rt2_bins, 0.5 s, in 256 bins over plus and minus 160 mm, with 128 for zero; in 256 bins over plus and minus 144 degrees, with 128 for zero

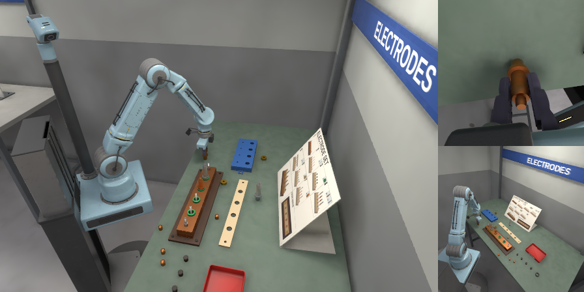R 502 71 911, 0 0 -100, -57 -82 0, 19. Base. Camera 129 -1042 1734, 31 77 -56, 92 -38 -1

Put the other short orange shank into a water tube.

0 119 110 175 128 128 128 255 128 128 128
